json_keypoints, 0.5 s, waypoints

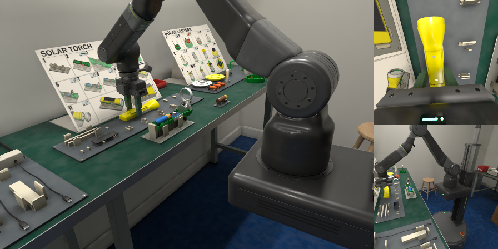R 644 -80 24, 0 0 -100, -100 7 0, 40. Base. Camera -31 561 370, 52 -75 -41, -83 -55 -5
{"arm": {"points": [644.3, -80.4, 144.1, 674.1, -82.1, 24.1, 614.6, -78.2, 24.0]}, "base": [0.0, 0.0, 0.000]}

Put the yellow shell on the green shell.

{"arm": {"points": [636.1, -80.9, 178.3, 661.0, -82.3, 58.3, 611.2, -79.0, 58.3]}, "base": [-0.1, 0.0, 0.000]}
